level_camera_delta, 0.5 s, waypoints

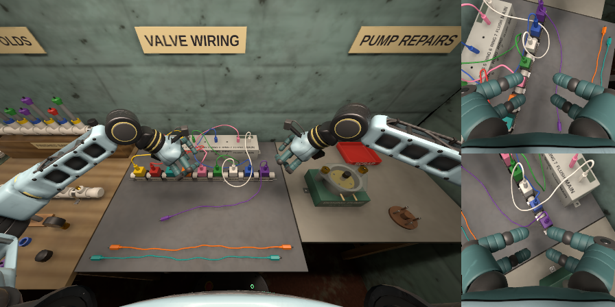R 166 401 327, -43 87 24, 50 0 87, 22, tips 19 -19 109, 19 19 109, -19 19 109, -19 -19 109. L -117 401 307, 56 81 15, 26 0 -96, 37, tips 19 27 111, 19 -27 111, -19 -26 111, -19 27 111. Base. Head 0 49. Camera 590, 0 76 66, 100 0 0

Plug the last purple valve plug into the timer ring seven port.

R499497495501500500501t500499500i500500500m500501500r500500500 L499498495501500500501t500501500i500500500m500500500r500500500 B499500500
